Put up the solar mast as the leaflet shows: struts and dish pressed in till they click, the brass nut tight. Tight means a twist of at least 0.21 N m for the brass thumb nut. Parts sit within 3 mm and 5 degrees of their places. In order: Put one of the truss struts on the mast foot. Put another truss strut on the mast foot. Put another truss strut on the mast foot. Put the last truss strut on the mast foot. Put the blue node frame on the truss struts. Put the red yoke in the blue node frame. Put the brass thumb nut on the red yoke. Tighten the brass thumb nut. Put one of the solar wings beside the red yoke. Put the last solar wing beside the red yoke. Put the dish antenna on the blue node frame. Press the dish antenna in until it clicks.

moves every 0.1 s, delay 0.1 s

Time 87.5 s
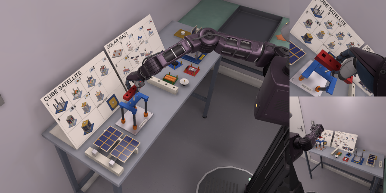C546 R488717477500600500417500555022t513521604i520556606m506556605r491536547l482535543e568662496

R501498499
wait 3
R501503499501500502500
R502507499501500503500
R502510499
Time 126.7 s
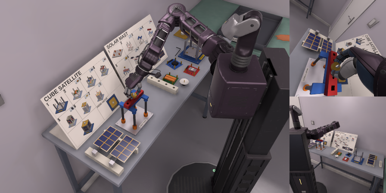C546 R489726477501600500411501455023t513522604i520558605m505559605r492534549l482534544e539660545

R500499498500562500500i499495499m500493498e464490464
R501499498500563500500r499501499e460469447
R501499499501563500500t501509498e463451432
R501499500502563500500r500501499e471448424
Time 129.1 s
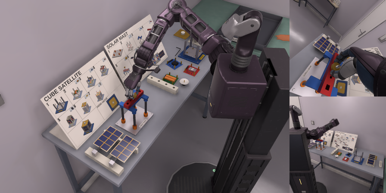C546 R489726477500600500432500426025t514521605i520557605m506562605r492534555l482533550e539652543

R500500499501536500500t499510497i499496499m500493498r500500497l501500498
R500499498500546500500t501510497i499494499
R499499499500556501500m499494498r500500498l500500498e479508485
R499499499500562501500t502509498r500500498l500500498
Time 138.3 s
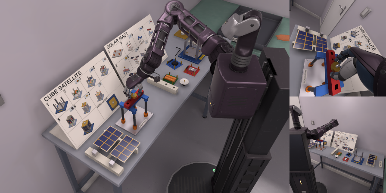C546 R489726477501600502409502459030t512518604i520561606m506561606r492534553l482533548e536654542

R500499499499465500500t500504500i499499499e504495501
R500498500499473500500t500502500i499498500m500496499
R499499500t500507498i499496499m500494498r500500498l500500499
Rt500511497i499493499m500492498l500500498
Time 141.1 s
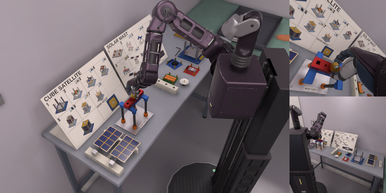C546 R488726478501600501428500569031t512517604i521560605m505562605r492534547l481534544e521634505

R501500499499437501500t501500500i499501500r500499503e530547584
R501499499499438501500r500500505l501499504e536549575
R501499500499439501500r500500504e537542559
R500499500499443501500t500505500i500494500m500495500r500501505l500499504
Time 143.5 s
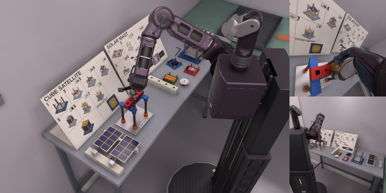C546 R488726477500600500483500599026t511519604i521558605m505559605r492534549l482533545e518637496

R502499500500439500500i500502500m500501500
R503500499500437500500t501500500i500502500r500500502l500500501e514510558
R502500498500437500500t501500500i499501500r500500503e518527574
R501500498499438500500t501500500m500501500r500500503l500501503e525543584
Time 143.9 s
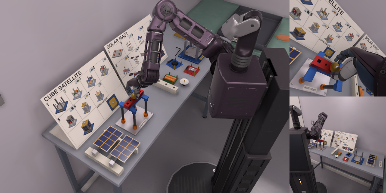C546 R488726477501600500422500563032t511517604i521561605m505561605r492534550l482533545e522635508

R500499500499438500500m500501500r500500503l500500503e534548580
R501499500500437501500e539548570
R501500500500437501500t501503500i500497500m500497500r499500502l500500502
R501500500499446501500t501505500i500495500m500496500
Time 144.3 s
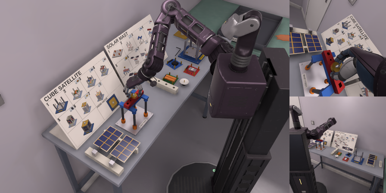C546 R488726477501600501401502486032t512517604i520562605m505562605r492534554l482533548e532652537

R500499499499457501500i500495500m500496500r500500501
R500499499499465500500t500504500i500500499m500501500e505487499
R499499499499470500500t500504500i500501500e501497500
R499498500499479501500t500502500i500498500m500498500
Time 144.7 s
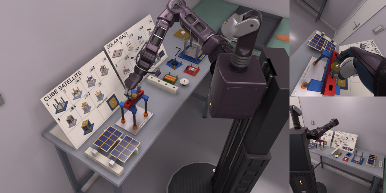C546 R489726477501600501431501428025t513522604i520559605m505560605r492534555l482533550e538650542

Rt500506498i500495499m500495499r500500498l501500499
Rt500511497i499493499m500493499l501500498
Rt499508498i499495499m500495499r500500497
Rt499509498i499494499l500500498
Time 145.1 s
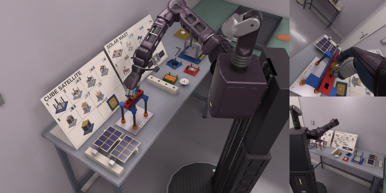C546 R488726477500600500441500419022t514523604i520557605m505558605r492534554l482533549e538652542

R500500499500505500500r500500498l500500498
R501500499501516500500t499510497m500495498r500500498e501501501
R501500499501526499500t499511497r500500498l500501498
R500500499500532500500r500500498
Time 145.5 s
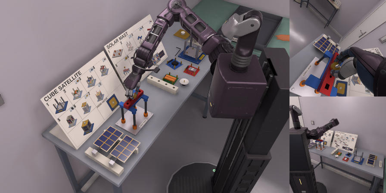C546 R488726477500600500435500424022t513523604i520557605m505558605r492534551l482533546e538651542

R500500499500540500500t501510497r500500498l500501498e494513499
R500500499500551501500r500501498
R499500499500559501500e473506477
R499499499500562501500e466495466
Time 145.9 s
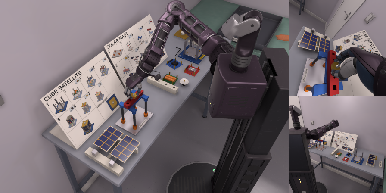C546 R489726477501600501406501465022t513523604i520557605m506559605r492534549l482534544e536656542

R500500499500563500500e462476447
R500500499500563500500t501511498r499501499l500501499e466462434
R500500500501563500500e474455426
R501499501501563500500t502510498e483458424
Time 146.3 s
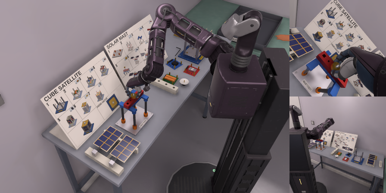C546 R488726477501600499410501544022t513523604i520556605m506558605r492535548l482535543e523649524

R501499501501563500500t501505499i500498500m500498500e490468429
R501499501501562500500t500500499i500501500m500501500r501499501l500499501e492485445
R501499500500535500500t500498500i500503500m500503500e497493468
R501500500500495500500t500497500i500504500m500504500
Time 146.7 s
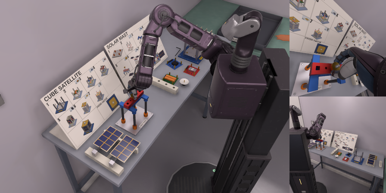C546 R488726477500600500472500596024t512521604i520557605m506559605r492535548l482535543e518637498

R502499500500461500500
R503499499500447500500t500501500i500499500m500499500r500500501l501500501e510496531
R502499499500445500500t500506500i499495500m500495500r499500507l501498506
R501500498500445500500t500501500e512512554
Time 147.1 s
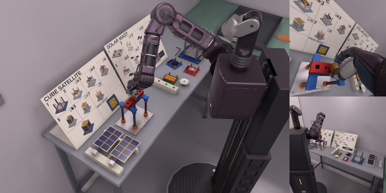C546 R488726478500600500446500584030t513518605i520560605m506562605r492534549l482535544e520634500

R501500499500470500500i500495500m500495500
R501500499500509500500t500501500i500499500m499500500
R500500498500540500500t500507499i500497499m500499499e488501471
R500500496500552500500t501513498i499496499m500497499r500500498l500500498e487496458
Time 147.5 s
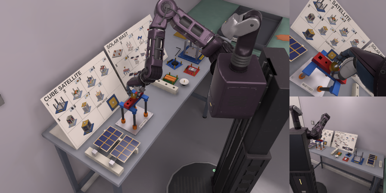C546 R488726478501600500423500564025t513519605i520557606m505557605r491534555l482533550e521638509

R500499497500555500500t502514496i499494498m500495498e489499462
R500499500500555500500t505512497i499493498r500500498l501500498e491501465
R500499500500543500500t507512497i499492498m500494498r500500498l501501498
R500499499501524500500t508513497r500500498
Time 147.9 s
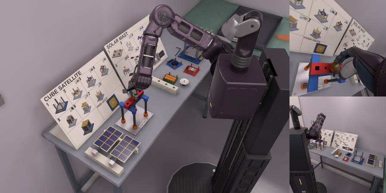C546 R488726477501600500474501596021t509522604i520556605m505556605r491534553l482533548e518637498

Rt509513497r500500498l500500498
Rt511513497r500500498l500500498
R500499499500501501500
Rm499494498r500500498l500500498
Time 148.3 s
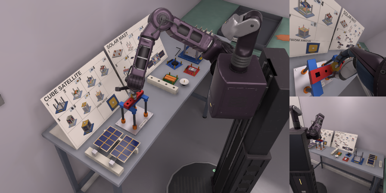C546 R488726477501600500494500600021t508522604i521555605m506556605r492534551l482533545e517638495

hold
Rt508510498i498495499m499496499
Rt502503500i499499500m500499500r500500501l500500501
Rt500499500i500501500m501501500
Rt501497500i500503500m501503500
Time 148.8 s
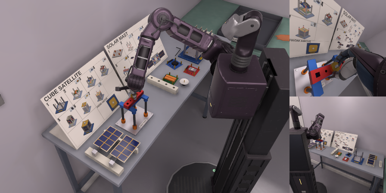C546 R488726477500600500494500600022t507522604i521556606m505556605r492534549l482533544e517638495

R501499499t502495500i500506500m500505500
Rt504495500i500506500m500506500r500500502l500500502
Rt504497500m499503500r500499502l500500503
Rt503499500i499501500r500499503
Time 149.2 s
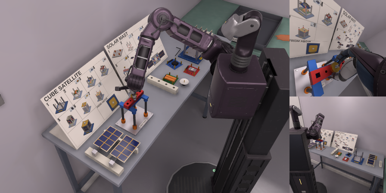C546 R488726477500600500495500600032t509517604i521562606m506562605r492534550l482533545e517638495

R501500499500496500500t502500500r500500502l501500503e501497498
R500500499500482500500r500500502l501499502e504493501
R500499499500467500500l500500501
R500499499500457500500r500500501l500500501
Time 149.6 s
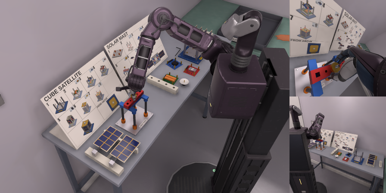C546 R488726477500600500487500599034t512515604i520563606m505563605r492533554l482533549e517637495

R501499498500459500500t501505500i500494499m500496500r500501501e507498525
R502500498500473500500r500501501
Ri500495500m500496500
R500499499500498500500t500503500i500499500m500496500
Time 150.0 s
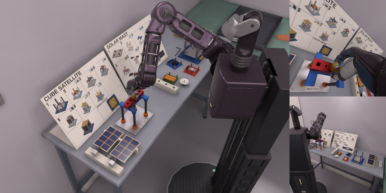C546 R488726477500600500441500581027t513519604i520558605m505560605r492534555l482533550e520635502

R500499498t500499500i500502500m500496500
Rt500499500i500499500m501500500
Rt501510498i499494499m500496498r500500499l500500499
Rt502520495i499490498m500491497r500500497l500500498
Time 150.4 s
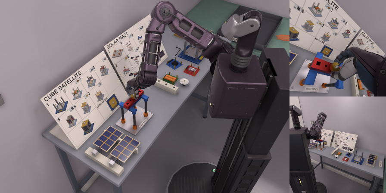C546 R488726477501600500440500580024t513520604i520557605m505558605r492534555l482533550e520635503

R501500498500502500500t501518495l501500498
R501500499500509500500i499491498m500491497r500500498l501500498
R501500499500517500500t502517495r500500498l501500498
R500499499500522500500r500500498l500500498
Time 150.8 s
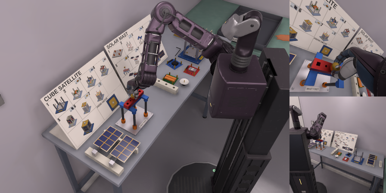C546 R488726477500600500445500584022t512522604i520556605m506557605r492534552l483533547e520635502

R500500499500523500500r500500498l500500498
R501500499500523500500
R501500499501522500500t507517495r500500498l500500498
R501499500501522500500t509520494i498491497m499490496e498498485
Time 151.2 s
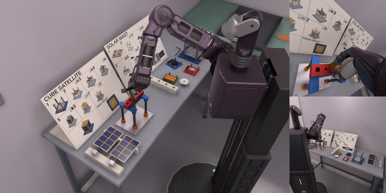C546 R488726477500600500472500596021t508522604i520555605m506557605r492534550l482533545e518638499

R500499500500521500500t510522493i498489497m499489496r500501498l500501499
R500499499500514500500t511524491i498488496m499488495l500501499
Rt512525491e500499496
Rt513524491r499501499l500501499
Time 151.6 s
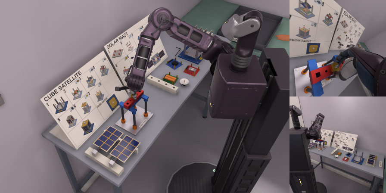C546 R488726477501600500494500600020t507523603i520555605m506556605r492534548l482534544e517638495

hold
Rt513523492m499489496
Rt507511497i499494498m499494498
Rt500499500i500501500m500501500r501500500
Rt500498500i500502500m500502500
Rt501496500i500504500m500504500
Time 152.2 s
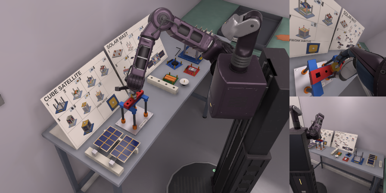C546 R488726477501600500494500600021t506521603i521555605m505556605r492535547l482535543e517637494

Rt503494500i500507500m500506500r500499502l500499502
Rt506495501i499506500m500504500r499499503
Rt505498501i499503500r499499506l500499505
hold
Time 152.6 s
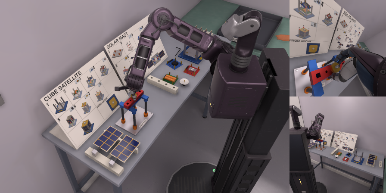C546 R488726477501600500494500600033t509516604i521562605m505562605r492534549l482534544e517637494

R501500499500491501500
R500500499500475501500r500500502l500500501
R500499498500463500500r500500502l500500501
R501499498500458500500
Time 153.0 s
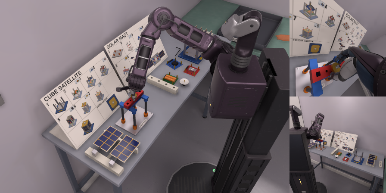C546 R488726477500600500482500598034t512515605i520562605m505562605r491534554l482533548e518636495

R502499498500458500500l501500501e508497526
R502499498500457500500t501502500m500499500
R502499498500467500500t501505500i500496500m500496500
Rt500505500m500496500
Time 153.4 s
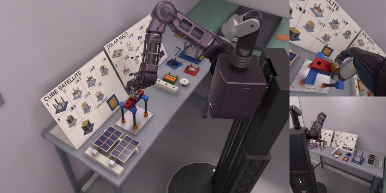C546 R488726477501600500433500574034t512516605i520562605m505562605r491534555l482533549e521635504

R501500498500495500500t500505500i500496500m500496500
Rt500505500i500496500m500495500
Rt500499500i500496500m500501500
Ri500496500m500501500
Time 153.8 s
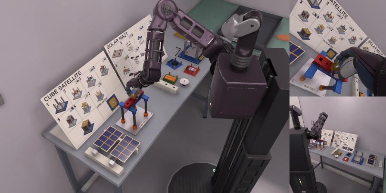C546 R488726477501600500422500563024t512521605i520558605m505558605r491534555l482533549e522634506

Rt501508498i500498499m500496499
Rt501517495i499494498m500491497r500500498l500500499
Rl500500498
Rt501517495i499492498m499492497r500500497
R500499499500505501500t501518495m499491497l501500498
